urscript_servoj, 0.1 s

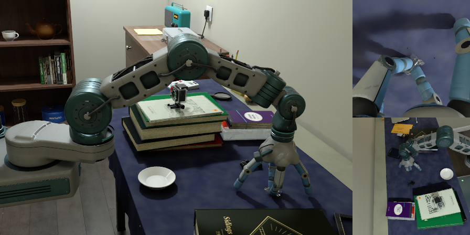R joints 28 -13 53 67 -1 60 -82, 688 -198 20, 0 0 -100, 38 93 0, 2, tips 0 -10 158, 99 0 155, 0 11 159, -99 0 155. Torso joints 505. Camera 125 -958 634, 30 86 -41, 95 -31 4
servoj([0.4841, -0.2340, 0.9239, 1.1776, -0.0088, 1.0397, -1.4241])
rq_move(251)
set_thumb([0.000, -0.010, 0.158])
set_index([0.099, 0.000, 0.155])
set_middle([0.000, 0.011, 0.159])
set_ring([-0.099, 0.000, 0.155])
set_torso([0.505])

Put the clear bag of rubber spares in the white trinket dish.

servoj([0.4842, -0.2342, 0.9201, 1.1801, -0.0078, 1.0441, -1.4250])
rq_move(255)
set_thumb([0.000, -0.001, 0.154])
set_index([0.097, 0.000, 0.156])
set_middle([0.000, -0.004, 0.151])
set_ring([-0.097, 0.000, 0.156])
